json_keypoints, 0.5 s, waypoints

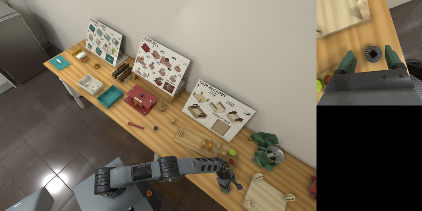R -354 -557 67, -67 -11 -74, -14 99 -1, 75. Base. Camera -142 -107 1121, 39 -35 -85, -60 -80 5
{"arm": {"points": [-274.1, -544.0, 155.8, -347.5, -603.5, 68.0, -360.8, -509.8, 66.7]}, "base": [0.0, 0.0, 0.000]}

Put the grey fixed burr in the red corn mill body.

{"arm": {"points": [-280.5, -541.3, 142.6, -353.1, -601.8, 54.8, -369.3, -508.6, 55.0]}}
